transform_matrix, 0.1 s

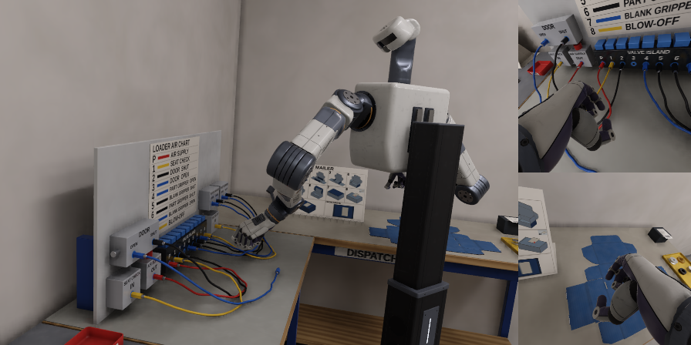R 385 -459 226, 36 4 -93, 10 -99 0, 19, tips 17 23 106, 17 70 107, 6 44 75, -10 40 66, -21 39 59. L 258 416 109, 35 -4 -93, -16 -99 -1, 8, tips 18 -30 107, 18 -64 108, 7 -43 74, -10 -41 66, -21 -39 60. Base. Camera -836 1130 574, 81 -56 -16, -55 -83 7
right matrix: 0.928 0.102 0.359 0.385 0.095 -0.995 0.036 -0.459 0.361 0.000 -0.933 0.226; gripper: 0.019; thumb: 0.017 0.023 0.106; index: 0.017 0.070 0.107; middle: 0.006 0.044 0.075; ring: -0.010 0.040 0.066; little: -0.021 0.039 0.059
left matrix: 0.923 -0.155 0.353 0.258 -0.149 -0.988 -0.045 0.416 0.356 -0.012 -0.934 0.109; gripper: 0.008; thumb: 0.018 -0.030 0.107; index: 0.018 -0.064 0.108; middle: 0.007 -0.043 0.074; ring: -0.010 -0.041 0.066; little: -0.021 -0.039 0.060
base: 0.000 0.000 0.000

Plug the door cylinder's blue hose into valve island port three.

right matrix: 0.928 0.102 0.359 0.385 0.095 -0.995 0.036 -0.459 0.361 0.001 -0.933 0.227; middle: 0.006 0.044 0.074; ring: -0.010 0.041 0.066
left matrix: 0.831 -0.456 0.318 0.240 -0.425 -0.890 -0.165 0.355 0.358 0.002 -0.934 0.092; gripper: 0.009; index: 0.017 -0.064 0.108; middle: 0.007 -0.043 0.075
